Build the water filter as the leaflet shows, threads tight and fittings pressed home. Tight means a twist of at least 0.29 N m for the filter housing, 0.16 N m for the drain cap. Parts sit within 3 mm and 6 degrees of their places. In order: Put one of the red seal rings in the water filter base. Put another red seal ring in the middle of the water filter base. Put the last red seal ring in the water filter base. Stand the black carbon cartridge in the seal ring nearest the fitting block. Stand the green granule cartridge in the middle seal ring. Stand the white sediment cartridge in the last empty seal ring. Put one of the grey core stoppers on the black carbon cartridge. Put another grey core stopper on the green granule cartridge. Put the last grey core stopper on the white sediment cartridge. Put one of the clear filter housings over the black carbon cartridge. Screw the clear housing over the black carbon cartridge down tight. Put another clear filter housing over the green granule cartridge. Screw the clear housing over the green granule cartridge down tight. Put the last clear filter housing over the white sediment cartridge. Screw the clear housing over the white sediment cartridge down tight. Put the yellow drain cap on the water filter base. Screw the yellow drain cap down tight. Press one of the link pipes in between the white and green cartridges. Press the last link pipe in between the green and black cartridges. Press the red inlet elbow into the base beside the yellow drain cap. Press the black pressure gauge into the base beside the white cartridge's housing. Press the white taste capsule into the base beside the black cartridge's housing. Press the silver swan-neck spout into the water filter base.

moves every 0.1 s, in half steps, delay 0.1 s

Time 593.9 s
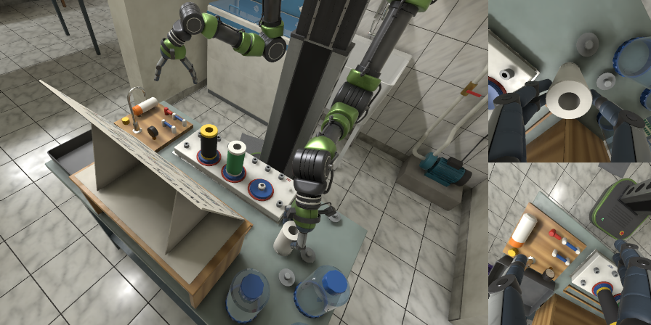C549 R449636471500600500599500512126t500425645i512574646m488574646e542607505 L555659324500600500507500400051t500534645i512466647m488466647e601604414

Lt500477493i500520495m500520495
hold
hold
L501488502
L501476502
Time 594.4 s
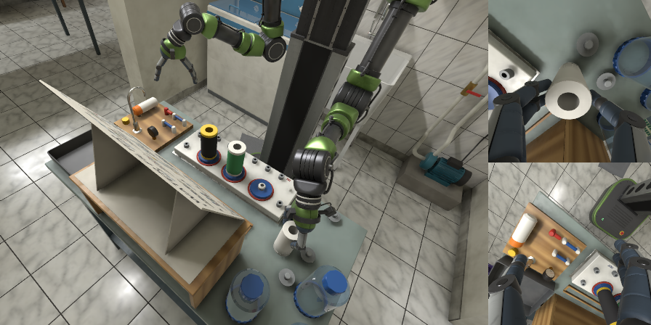C549 R449636471500600500599500512126t500425645i512574646m488574646e542607505 L555659324500600500507500400050t500533645i512466647m488466646e601604414

L501456502
L500436503
L500422506
L496416511
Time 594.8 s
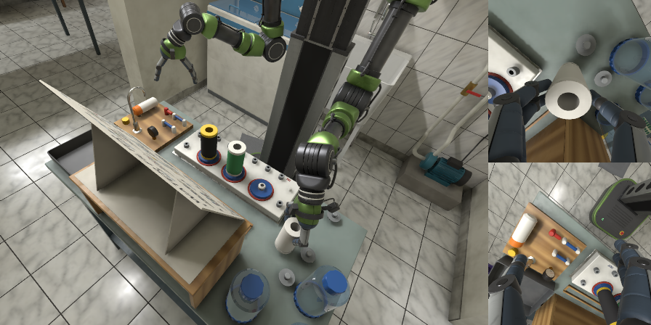C549 R449636471500600500599500512126t500425645i512574646m488574646e542607505 L554652324499600500507500400050t500533645i512466647m488466646e601604414

L491424529
L484438549
L474458576
L467472598
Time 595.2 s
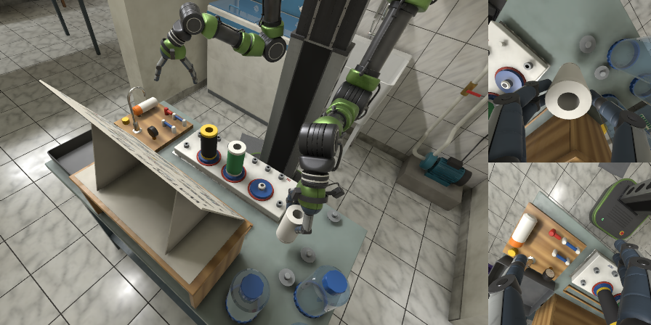C549 R450636471500600500599500512126t500425645i512574646m488574646e542607505 L553641329499600500507500400050t500533645i512466647m488467646e600605415

L461482614
L460486621
L458488622
L459490624
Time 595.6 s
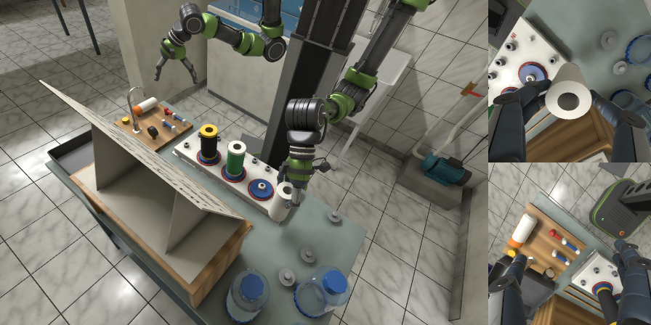C549 R449636471500600500599500512126t500425645i512574646m488574646e542607505 L547638346500600499507499400050t500533645i512466647m488467646e602607423

L460490621
L461494617
L468504594
L477514571
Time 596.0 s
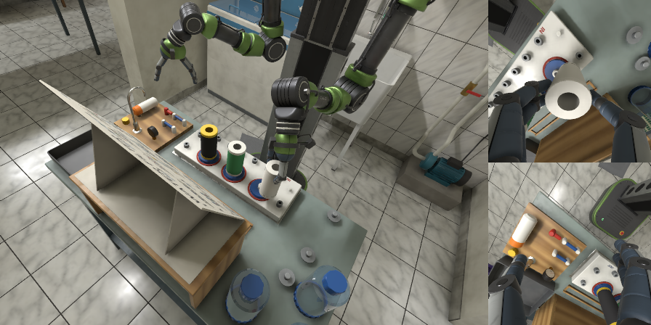C549 R449636471500600500599500512126t500425645i512574646m488574646e542607505 L540637365500600499507499400050t500533645i512466647m488467646e605608430

L487520540
L494520521
hold
hold
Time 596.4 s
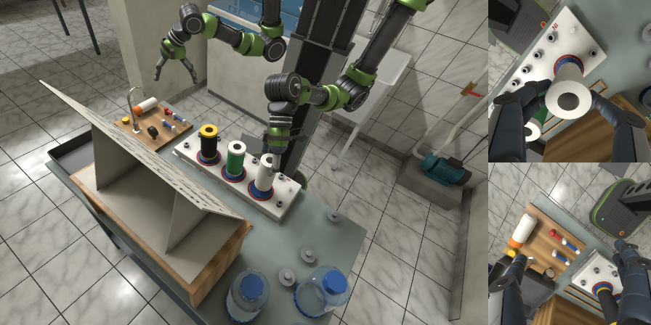C549 R449636471500600500599500512126t500425645i512574646m488574646e542607505 L537640371500600500507500400050t500533645i512466647m488467646e606609433

hold
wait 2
L500504500
L497510500
L497516500
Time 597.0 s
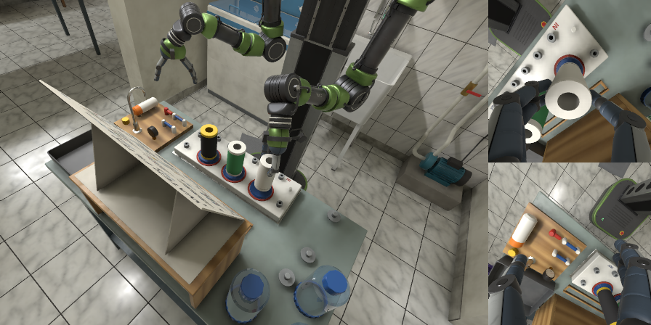C549 R449636471500600500599500512126t500425645i512574646m488574646e542607505 L537640372500600500507500400050t500533645i512466647m488467646e607609433

L498518501
L501518502
L501518502
L501518502
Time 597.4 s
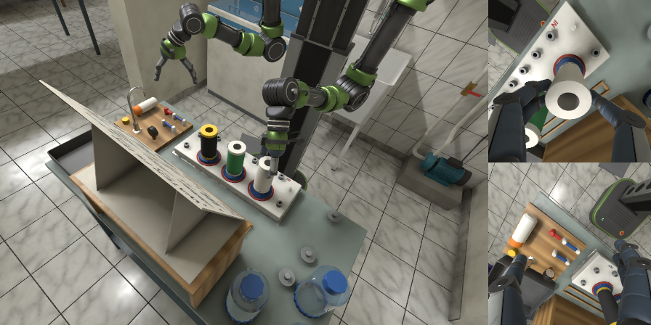C549 R449636471500600500599500512126t500425645i512574646m488574646e542607505 L537643371500600500507500400050t500533645i512466647m488467646e607609433

L501516502
L501514502
L501510502
hold
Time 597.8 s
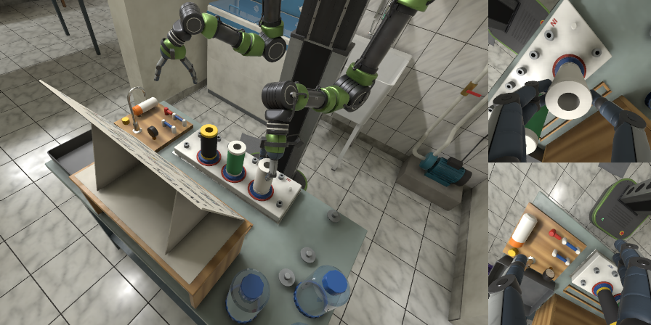C549 R449636471500600500599500512126t500425645i512574646m488574646e542607505 L537645371500600500507500400050t500533645i512466646m488467646e607609434

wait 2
L501504502
L501502502t500483496i500515497m500514497
L501500502t500494499i500505499m500505499
Lt500501500i500499500m500499500
Lt500502500i500498500m500498500
Lt500503500i500497500m500497500
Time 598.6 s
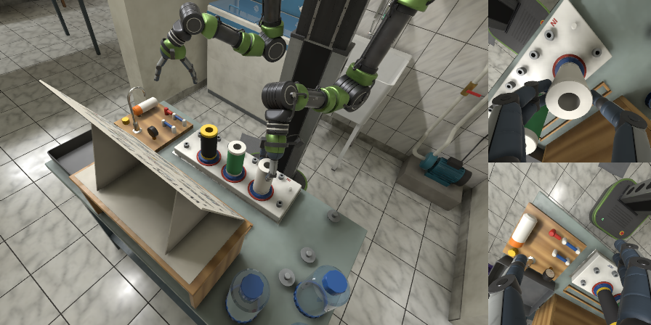C549 R449636471500600500599500512126t500425645i512574646m488574646e542607505 L537645371500600500507500400053t500535645i512465646m488466646e607609433

Lt500504500i500496500m500496500
Lt500512500i500489500m500488500
Lt500511501i500489501
Li500492500
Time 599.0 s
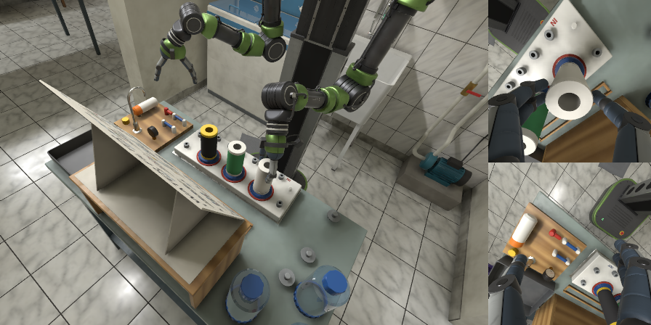C549 R449636471500600500599500512126t500425645i512574646m488574646e542607505 L537646371500600500507500400068t500543645i512458646m488458646e607609434

Lm500496500
hold
Lt500501500
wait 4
L503490500
L503480500
L503460500
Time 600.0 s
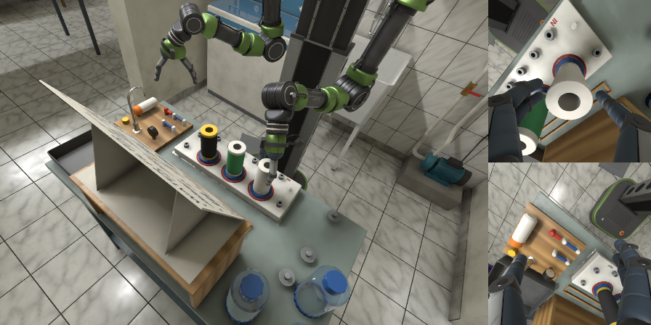C549 R449636471500600500599500512126t500425645i512574646m488574646e542607505 L537645371500600500507500400080t500549646i512452646m488452646e607609434

L508446501i500501500m500501500
L526444493t500496500i500504500m500504500
L549454486t500497500
L577472478t500495500i500505500m500506500
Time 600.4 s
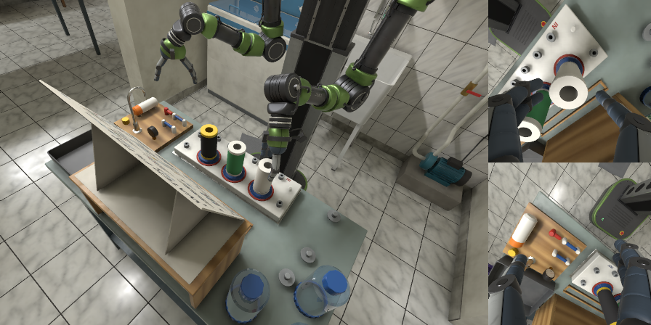C549 R449636471500600500599500512126t500425645i512574646m488574646e542607505 L538639371499600500507500400078t500548646i512453646m488453646e606609433

L601488473t500495500i500505500m500506500
L615500468t500495500i500505500m500505500
L621508465t500495500i500505500m500505500
L623514464t500495500i500505500m500505500
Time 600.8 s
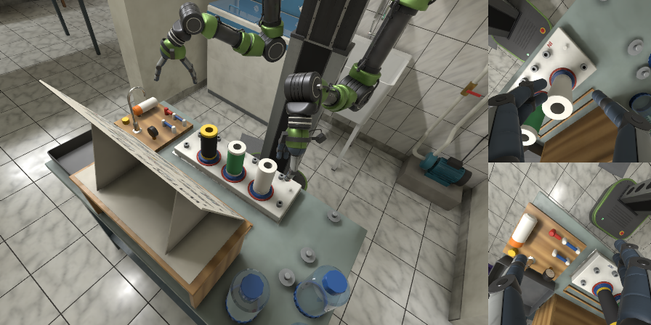C549 R449636471500600500599500512126t500425645i512574646m488574646e542607505 L551635367499600500507500400066t500542646i512459646m488460646e613609436

L620520464t500495500i500505500m500505500
L615530468t500495500i500505500m500505500
L612542470t500495500i500505500m500505500
L609552473t500495500i500505500m500505500
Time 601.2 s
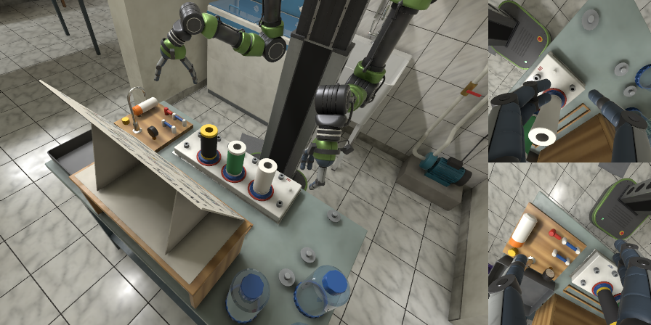C549 R449636471500600500599500512126t500425645i512574646m488574646e542607505 L570638361499600501507501400055t500537646i512465646m488465646e620610443

L608560474t500495500i500505500m500505500
L606564476t500495500i500505500m500504500
L605566477t500496499i500503500
L596566479t500489497i500508498m500508498
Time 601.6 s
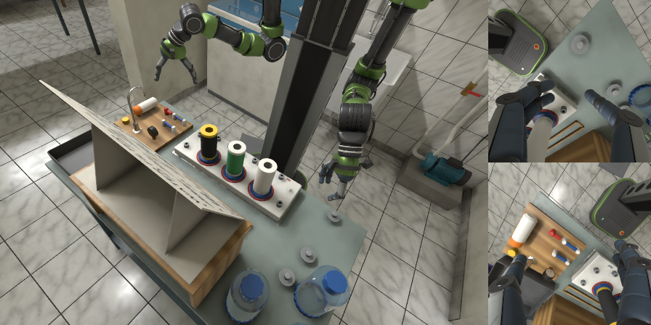C549 R450636471500600500599500512126t500425645i512574646m488574646e542607505 L587647356499600501507501400043t500531646i512470646m488471646e622609450

L583568483t500498500i500501500m500501500
L563570487t500495499i500504499m500504499
L544572493t500503501i500499501m500499501
L526572496t500502501
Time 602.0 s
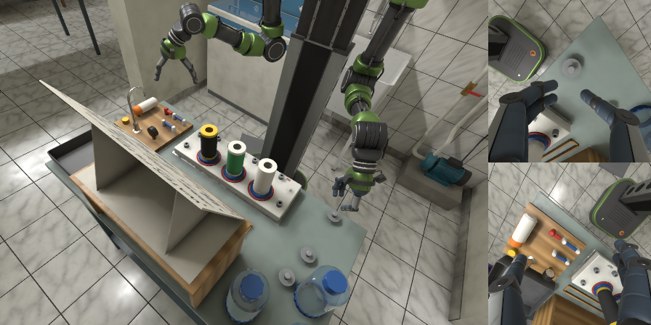C549 R450636471500600500599500512126t500425645i512574646m488574646e542607505 L600658353499600501507501400033t500525644i512474646m488475646e621609454

L513566499
L506554500
L503540500
hold
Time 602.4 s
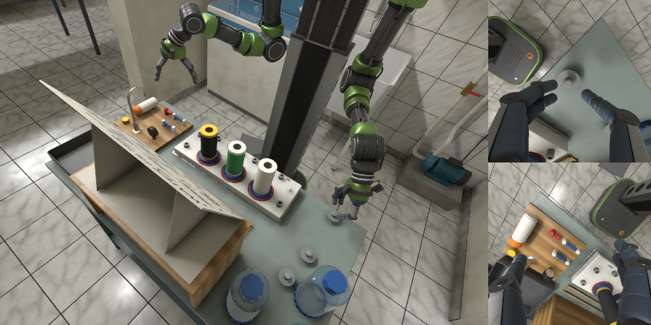C549 R450636471500600500599500512126t500425645i512574646m488574646e542607505 L603669353500600500507500400036t500527645i512474646m488474646e621609454

hold
hold
hold
hold
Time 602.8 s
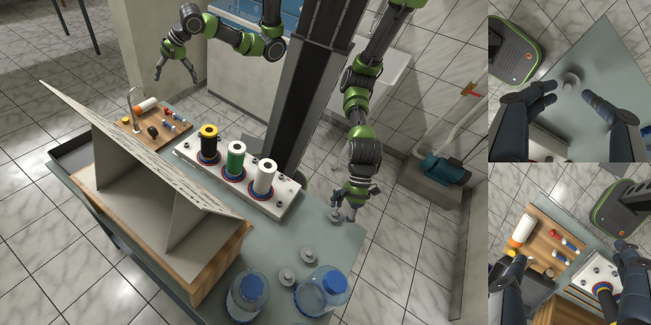C549 R450636471500600500599500512126t500425645i512574646m488574646e542607505 L603672352500600500507500400036t500527645i512474647m488474646e621609454

L500502503
L500506503
L500514503
L501522502
L501526502
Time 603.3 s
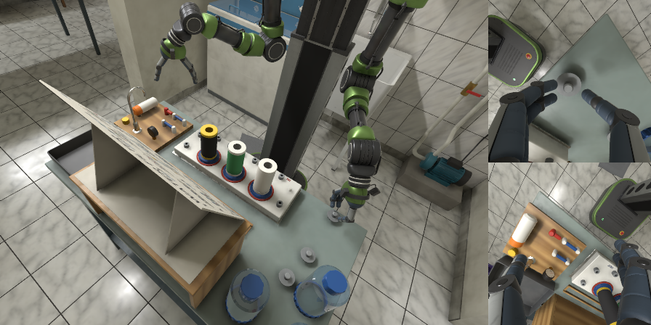C549 R450636471500600500599500512126t500425645i512574646m488574646e542607505 L603673353500600500507500400036t500527645i512474647m488474646e621609454

L500526500
L501522502
L500516500
L501510502
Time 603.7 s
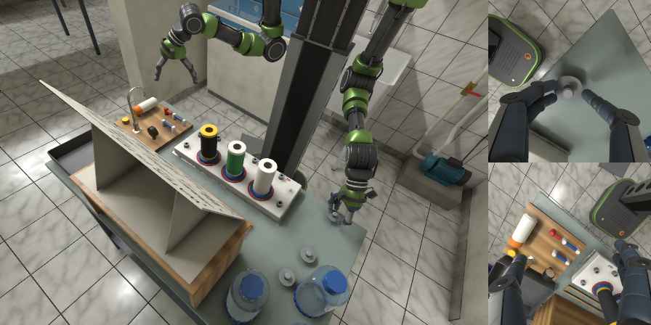C549 R450636471500600500599500512126t500425645i512574646m488574646e542607505 L603677352500600500507500400036t500527645i512474647m488474646e620609453

hold
hold
hold
Lt500496500i500504500m500504500
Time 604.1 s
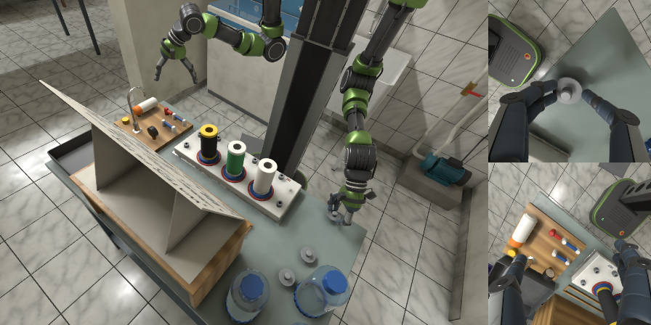C549 R450636471500600500599500512126t500425645i512574646m488574646e542607505 L603678353500600500507500400036t500527645i512474647m488474646e620609453

Lt500495500i500505500
Lt500499500i500501500m500505500
Lt500501500m500504501
Li500500499m500504500
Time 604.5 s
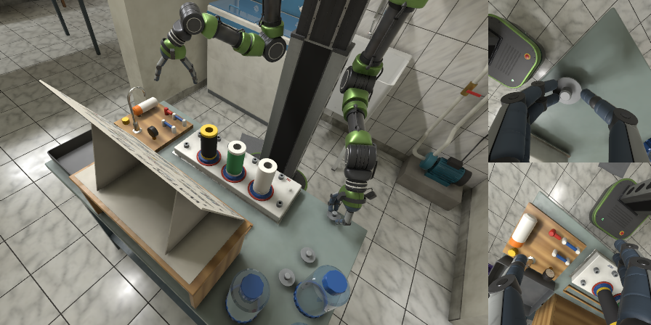C549 R450636471500600500599500512126t500425645i512574646m488574646e542607505 L603678353500600500507500400033t500526646i512474647m488478646e620609453

Lm500505500
Lm500506500
hold
Lm500505500
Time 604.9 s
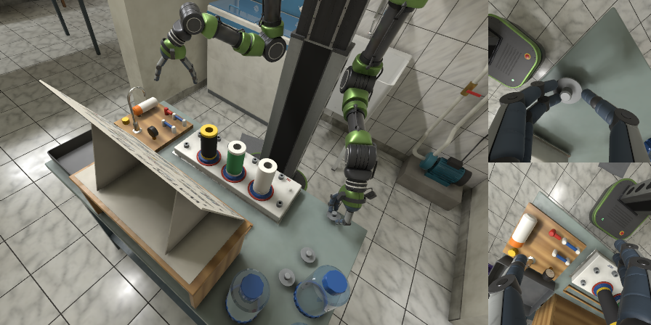C549 R450636471500600500599500512126t500425645i512574646m488574646e542607505 L603678353499600500507500400032t500527646i512474646m488482647e620609453

Lm500491500
L500500500m500488499
L501498502t500500499m500487499
L500494500m500494500
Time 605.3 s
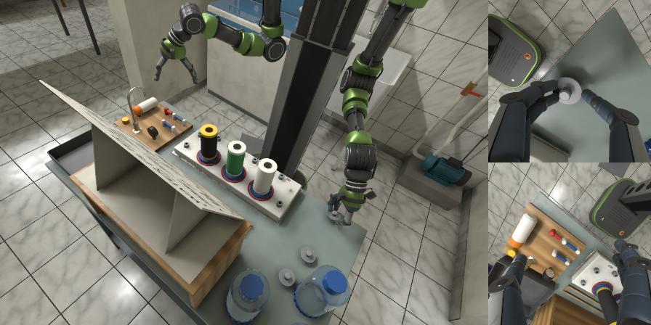C549 R450636471500600500599500512126t500425645i512574646m488574646e542607505 L603678353500600500507500400035t500527646i512474646m488475646e620609453

L501492502t500501500m500500501
hold
hold
hold
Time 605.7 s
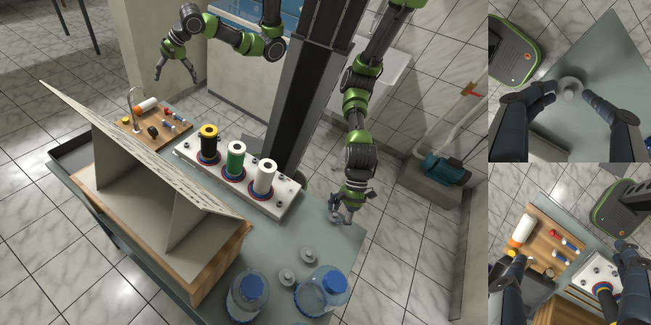C549 R450636471500600500599500512126t500425645i512574646m488574646e542607505 L603677353500600500507500400037t500528645i512474646m488473647e620609453

hold
L498500501
L497500500
hold
L499500498
L500500500
hold
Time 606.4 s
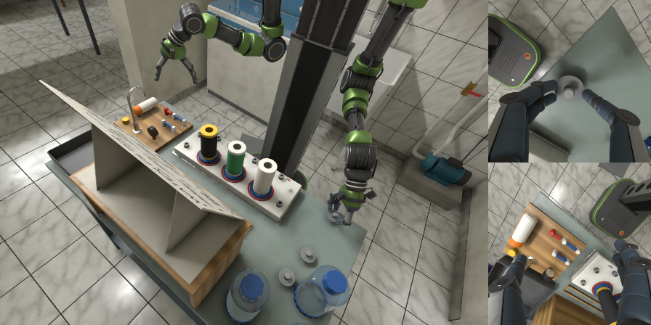C549 R450636471500600500599500512126t500425645i512574646m488574646e542607505 L603677352500600500507500400037t500528646i512474646m488473647e620609453

hold
Lt500495500i500504500m500506499
hold
Lt500495500i500504501m500506500
Lt500495500i500504500m500505500
Lt500495500i500505500m500505500
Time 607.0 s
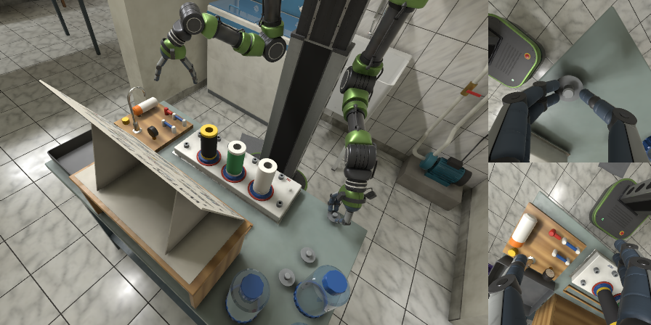C549 R450636471500600500599500512126t500425645i512574646m488574646e542607505 L603677352500600500507500400028t500523645i512477646m488478646e620609453

Lt500495500i500505500m500505500
Lt500495500i500505500m500505500
Lt500495500i500505500m500505500
Lt500495500i500505500m500505500
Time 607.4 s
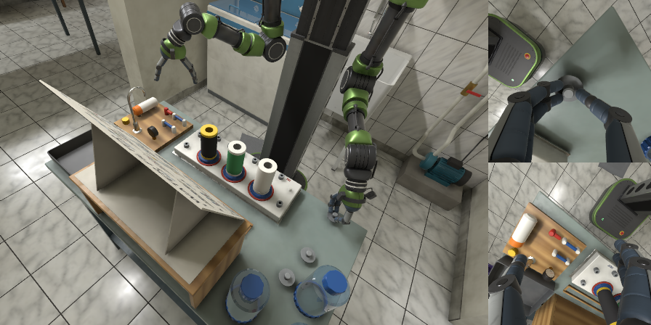C549 R450636471500600500599500512126t500425645i512574646m488574646e542607505 L603677352500600500507500400017t500517646i512483647m488484647e620609453

Lt500495500i500505500m500505500
Lt500500499i500505500m500502500
Lt500497499i500502499m500502499
L501500502t500494497i500504498m500504498
